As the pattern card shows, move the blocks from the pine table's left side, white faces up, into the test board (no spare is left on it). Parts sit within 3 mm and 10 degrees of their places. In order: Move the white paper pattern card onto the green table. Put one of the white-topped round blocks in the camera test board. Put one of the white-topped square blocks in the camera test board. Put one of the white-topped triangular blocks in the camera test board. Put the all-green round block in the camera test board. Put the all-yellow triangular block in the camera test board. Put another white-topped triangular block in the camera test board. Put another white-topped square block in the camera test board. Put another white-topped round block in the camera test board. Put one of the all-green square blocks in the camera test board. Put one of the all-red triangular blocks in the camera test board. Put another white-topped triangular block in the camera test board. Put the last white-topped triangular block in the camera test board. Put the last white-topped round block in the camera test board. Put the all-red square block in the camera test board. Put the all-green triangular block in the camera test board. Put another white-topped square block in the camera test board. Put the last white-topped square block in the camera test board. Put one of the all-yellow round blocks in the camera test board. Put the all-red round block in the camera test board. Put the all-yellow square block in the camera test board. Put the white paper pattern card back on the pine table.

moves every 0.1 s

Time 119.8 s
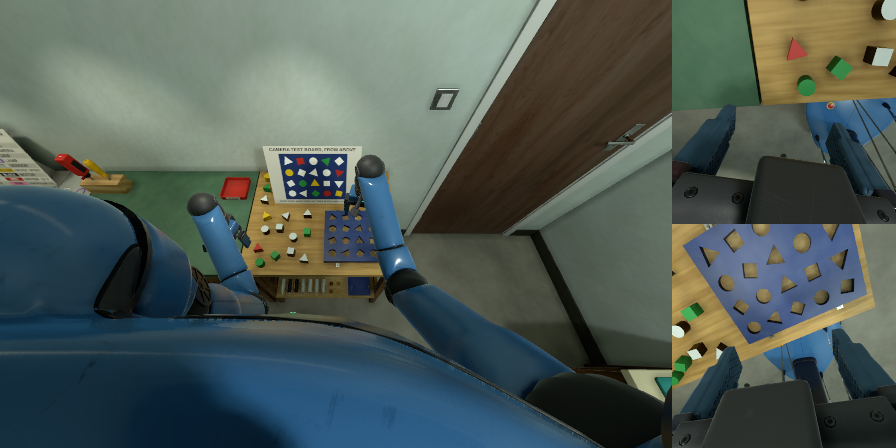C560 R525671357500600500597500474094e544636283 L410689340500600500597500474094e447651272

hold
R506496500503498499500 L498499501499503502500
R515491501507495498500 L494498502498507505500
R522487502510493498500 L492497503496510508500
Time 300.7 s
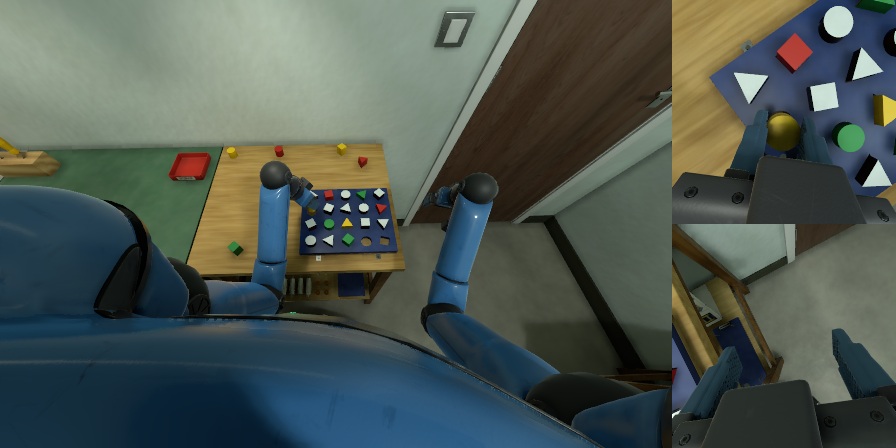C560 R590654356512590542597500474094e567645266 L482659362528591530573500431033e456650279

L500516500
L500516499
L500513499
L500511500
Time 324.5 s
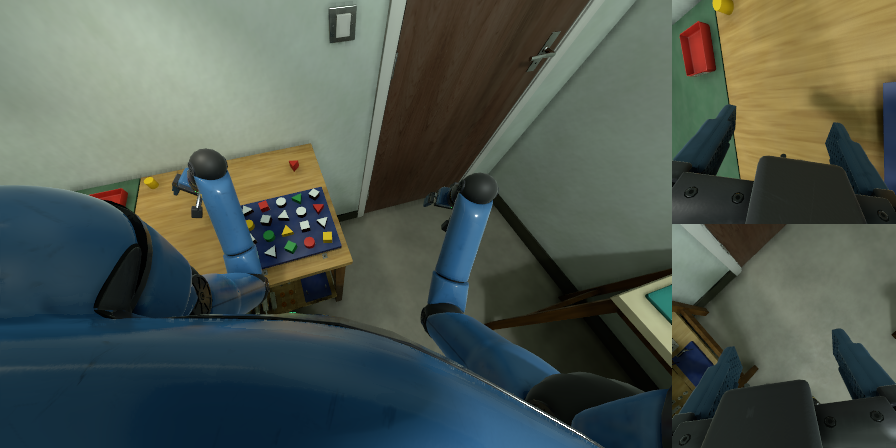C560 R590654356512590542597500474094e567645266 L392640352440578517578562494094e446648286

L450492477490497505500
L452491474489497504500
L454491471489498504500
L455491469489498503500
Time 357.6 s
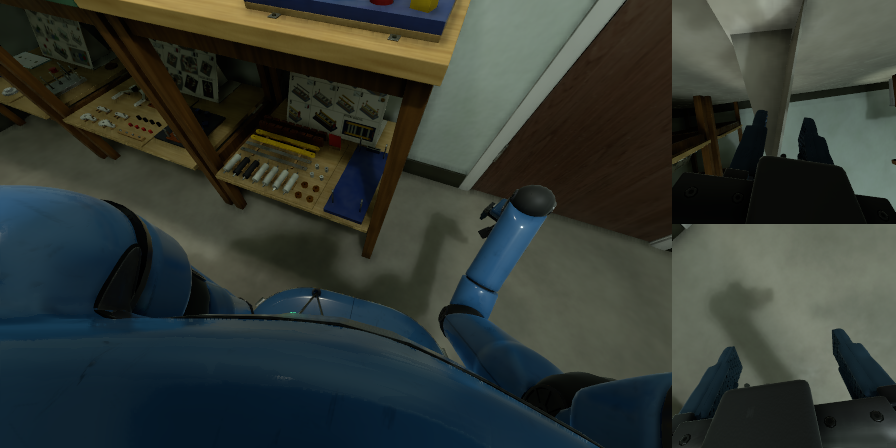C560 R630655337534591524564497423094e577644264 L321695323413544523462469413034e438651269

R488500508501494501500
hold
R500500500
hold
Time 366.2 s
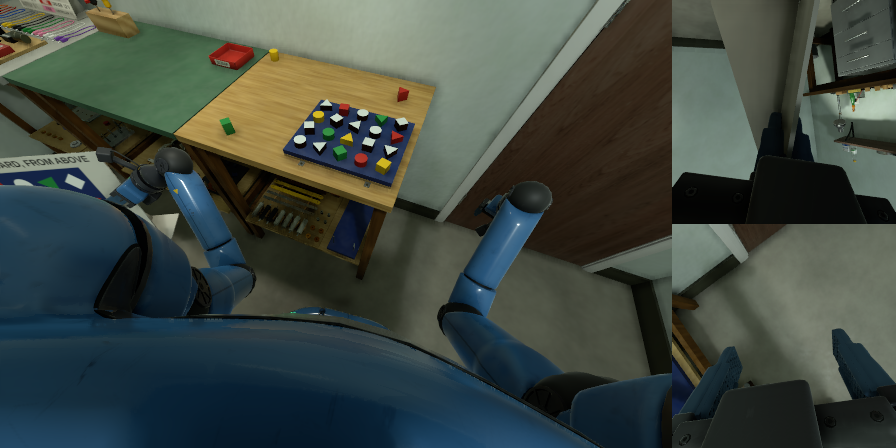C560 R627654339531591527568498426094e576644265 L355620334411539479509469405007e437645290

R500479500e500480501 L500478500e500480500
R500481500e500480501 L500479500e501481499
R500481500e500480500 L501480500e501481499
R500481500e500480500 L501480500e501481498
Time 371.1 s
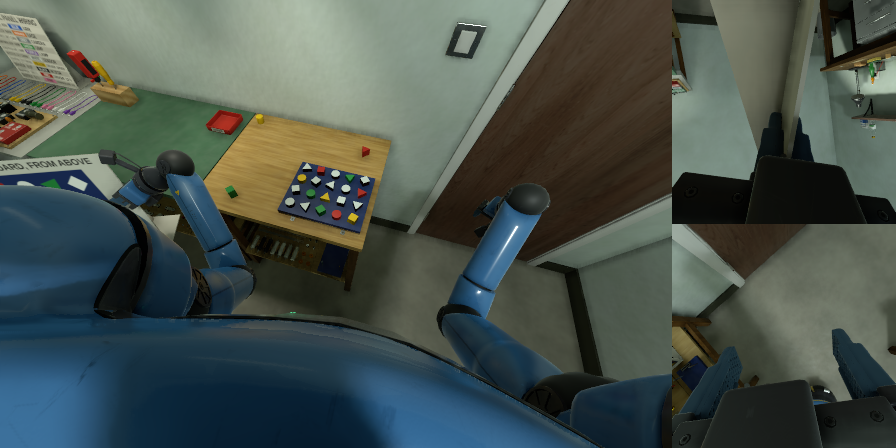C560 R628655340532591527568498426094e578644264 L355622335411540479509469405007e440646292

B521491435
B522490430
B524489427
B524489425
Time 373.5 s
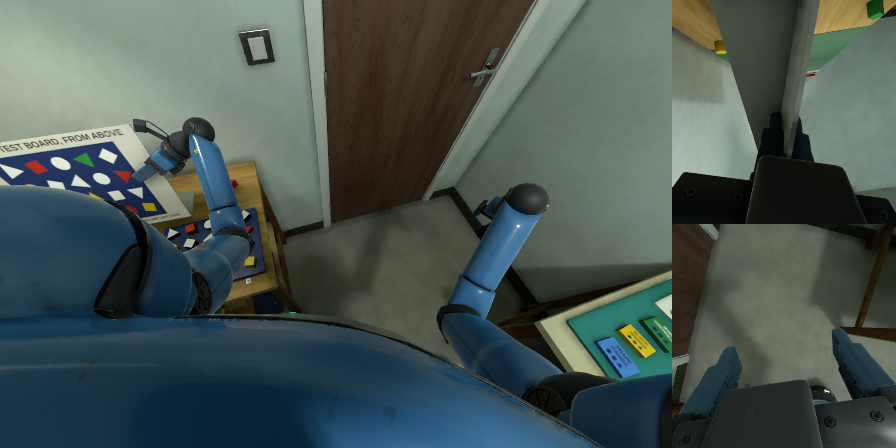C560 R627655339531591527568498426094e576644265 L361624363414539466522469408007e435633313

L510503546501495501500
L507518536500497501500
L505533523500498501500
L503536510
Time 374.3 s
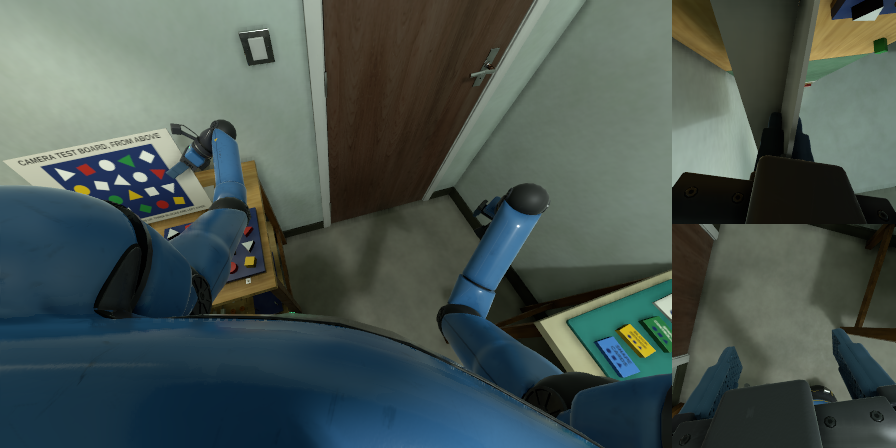C560 R627655339531591527568498426094e576644265 L364643380417540461528470409007e435621326

L501506499500500499527
L500503500
hold
hold
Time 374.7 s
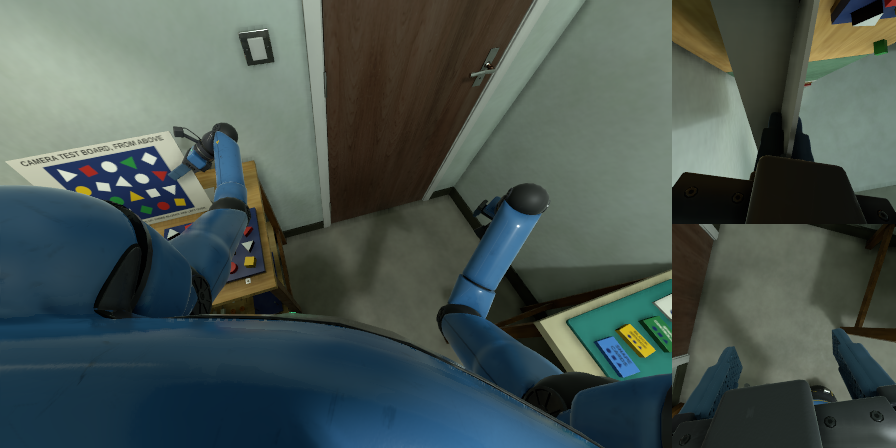C560 R627655339531591527568498426094e576644265 L364644380417539461528469409007e435621326

hold
hold
hold
hold
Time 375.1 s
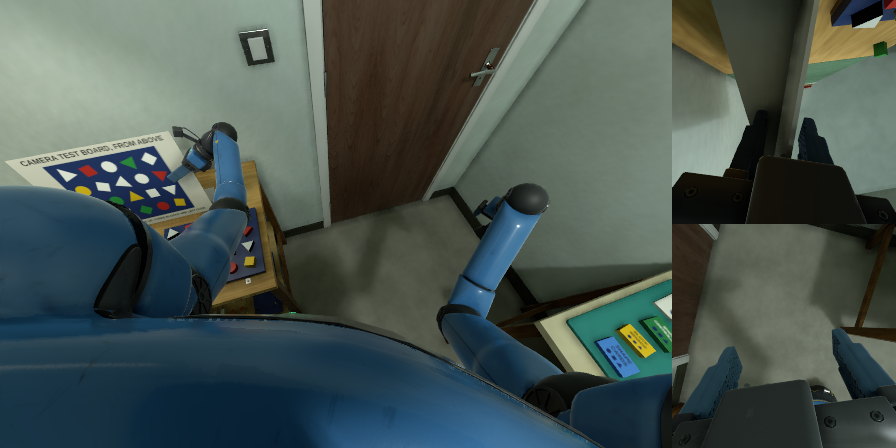C560 R627655339531591527568498426094e576644265 L364645380417540461528469409034e435621326

L502500500
L514500503
L526500508
L532499510
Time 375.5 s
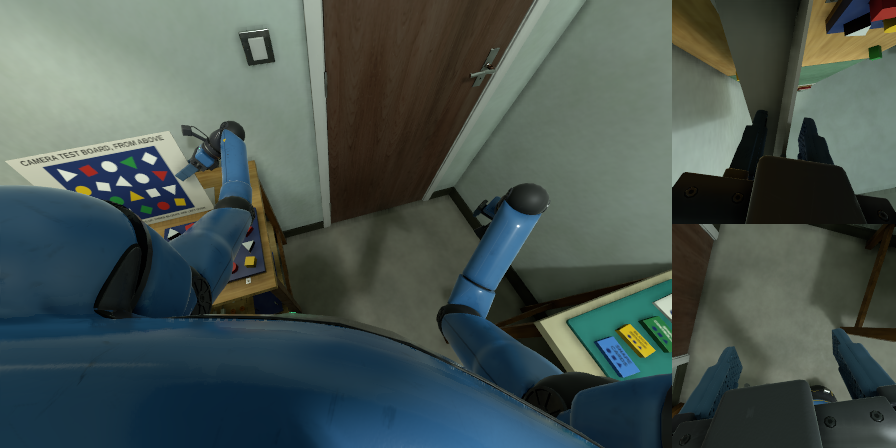C560 R627655340531591527568498426094e576644265 L371645382417541461528469409034e438621327

L533498510
L533499510
L530499509
L517499505
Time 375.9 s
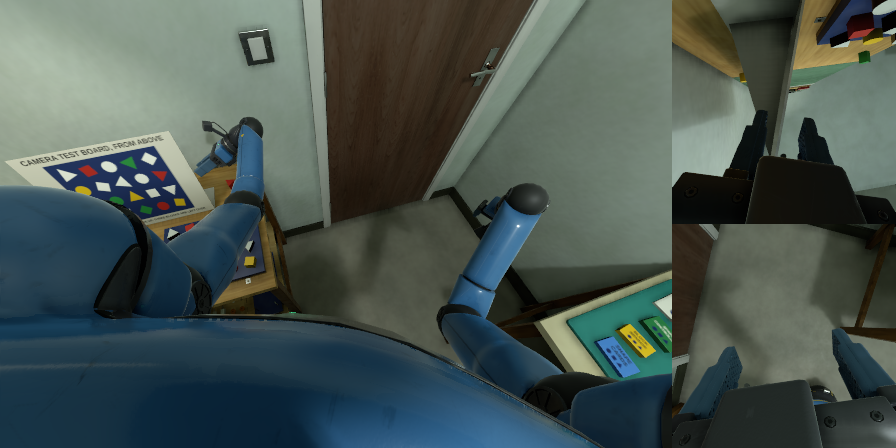C560 R627655339531591527568498426094e576644265 L385644386417540461528469409034e444619329

L505500502
hold
hold
L512505503505500499500
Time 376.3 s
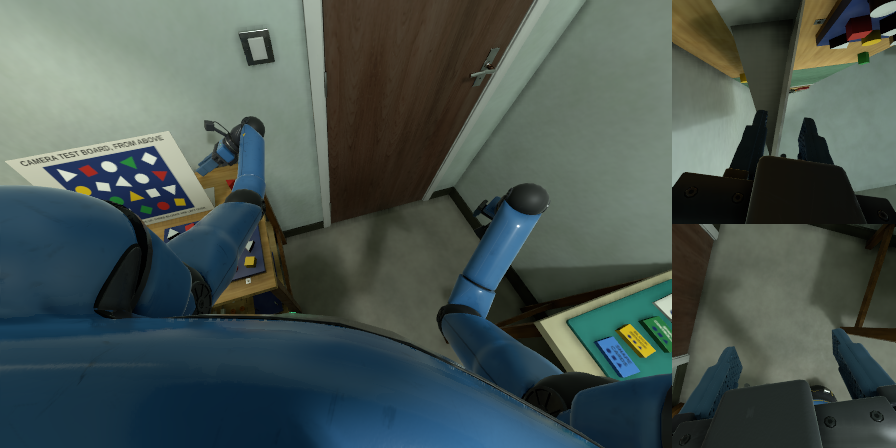C560 R627655339531591527568498426094e576644265 L387645387417541462528470409034e445618330

L525510506511501498500
L534513507515501497500
L538514508517500496536
L540514507517500496500
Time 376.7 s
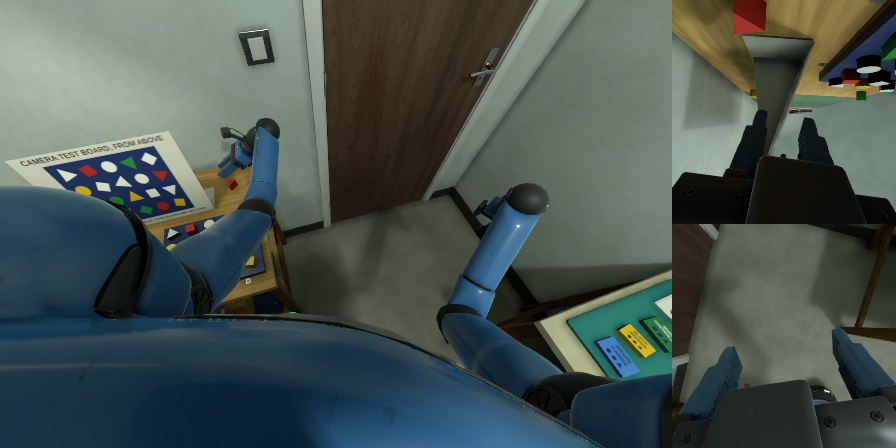C560 R627655339531591527568498426094e576644265 L402651390419553474526491404035e451623326

L540513506517500495500
L541513505516500494500
L543512503516500493500
L544511501516500492500
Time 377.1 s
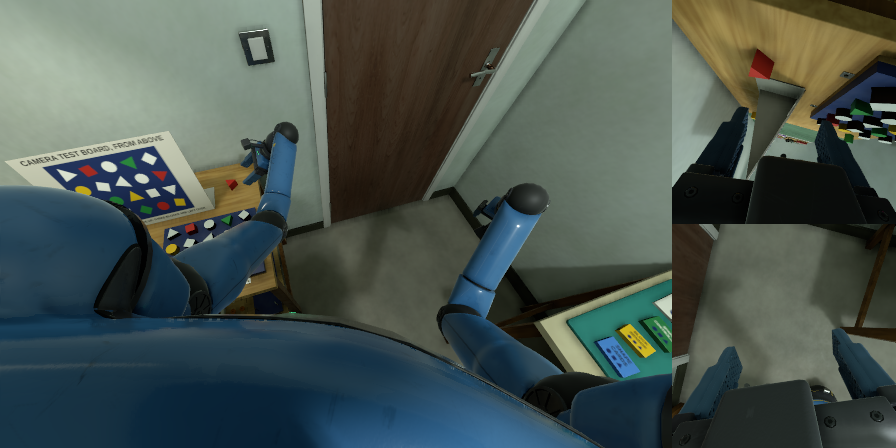C560 R627655339531591527568498426094e576644265 L422656392425565489526514404070e458629320

L544510500515500492500
L545510498515499491500
L545509496515499490500
L546508494514499489500
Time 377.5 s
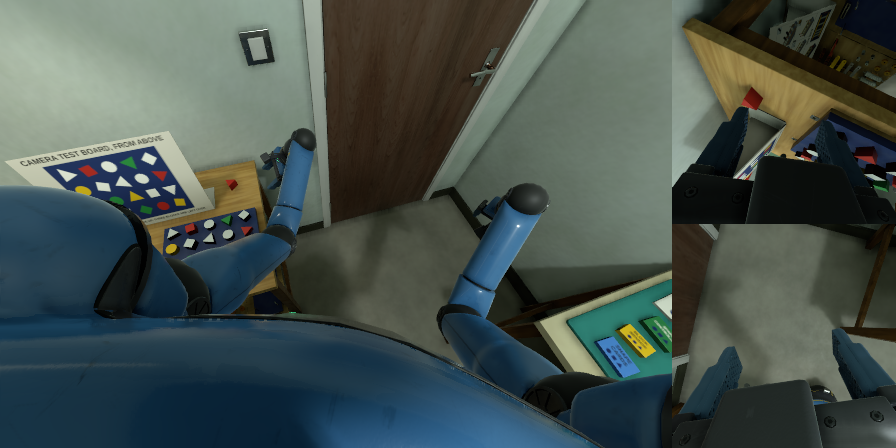C560 R627655339531591527568498426094e576644265 L442661391435576505530532410070e464634313

L547507492513499488500
L547505490512498488500
L547504488512498487500
L547503485511499486500
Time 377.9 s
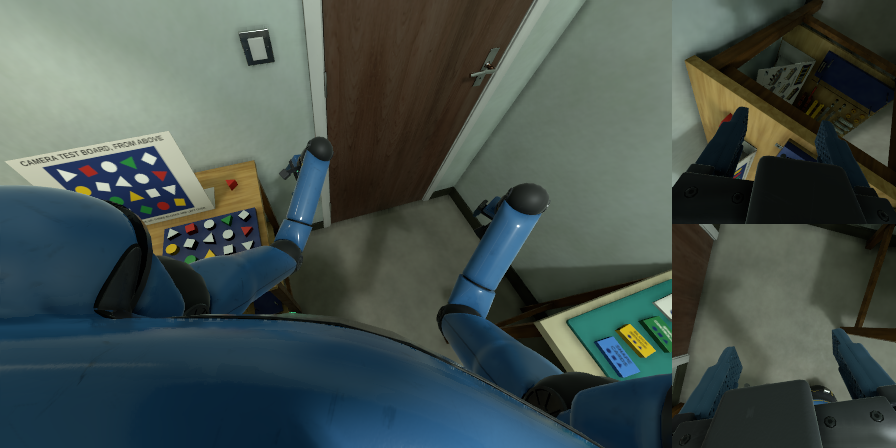C560 R627655339531591527568498426094e576644265 L463663386451585520539542418070e468639304

L547502481510499486500
L546501478509498485500
L546499476508498484500
L545497474507498484500
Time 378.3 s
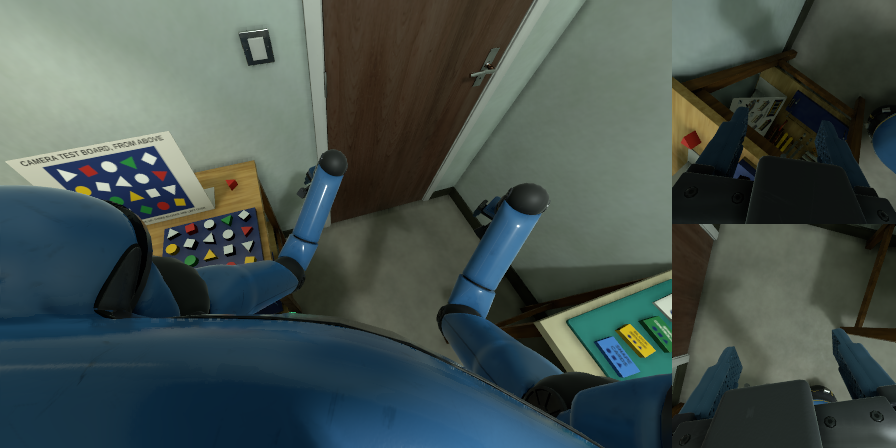C560 R627655339531591527568498426094e576644265 L482663377468590530550543424070e470644294

L544496471505499484500
L542495468504499483500
L539493466503499483500
L537491464502499483500
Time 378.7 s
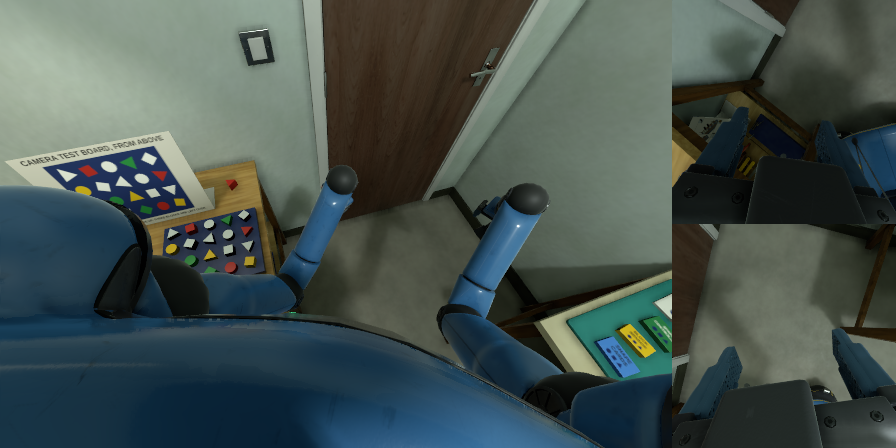C560 R627655339531591527568498426094e576644265 L501661363490593536561534428070e469647284

L535490462501499483500
L532490459499500484500
L530489457498500484500
L527487456497500484500
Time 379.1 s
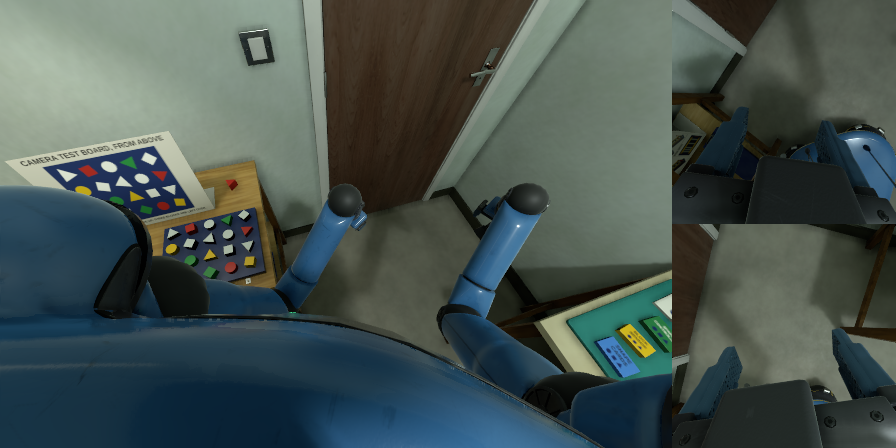C560 R627655339531591527568498426094e576644265 L517655342516592536569515429070e466650275

L523486456496501485500
L517488462496501488500
L512490471497501491500
L506494484498501495500
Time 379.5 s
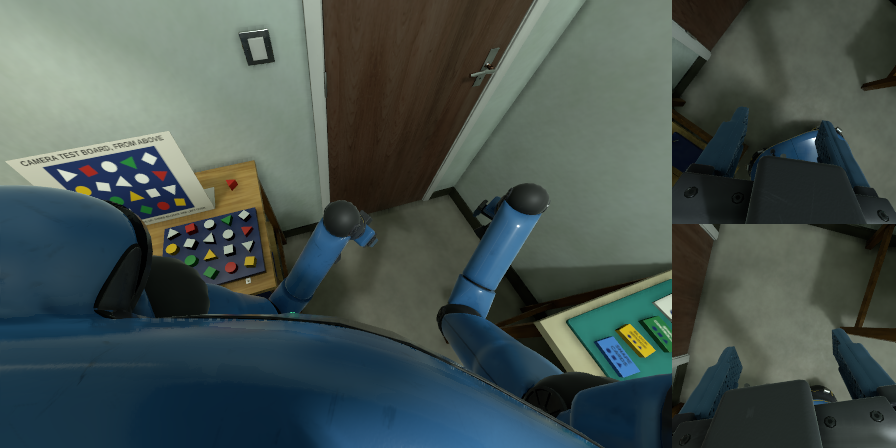C560 R627655340531591527568498426094e576644265 L524650327532589531569500428070e463651269

hold
L500501500
hold
hold
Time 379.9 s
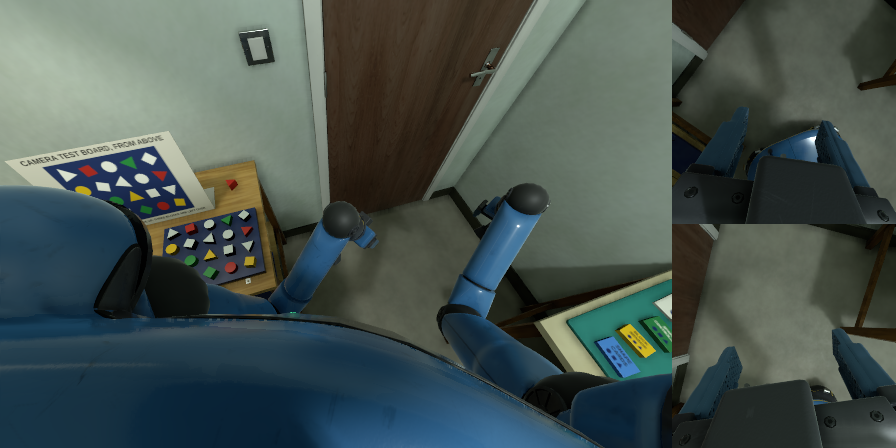C560 R627655339531591527568498426094e576644265 L524650327532589531569500428070e462652268

hold
hold
L500499500
hold
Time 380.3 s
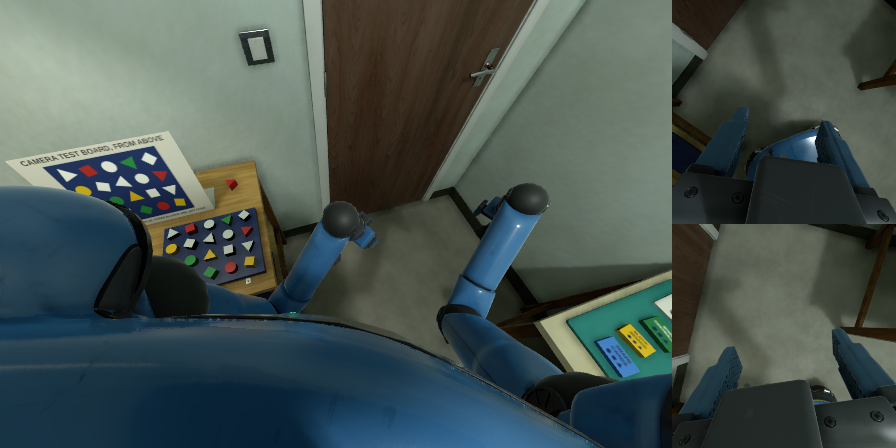C560 R627655339531591527568498426094e576644265 L524650327532590531569500428070e462651268

hold
hold
hold
hold
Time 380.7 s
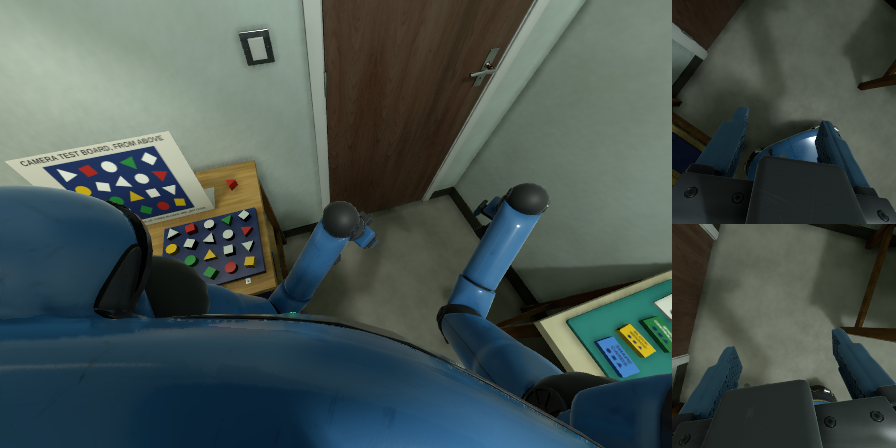C560 R627655339531591527568498426094e576644265 L524650327532590531569500428070e462651268

done
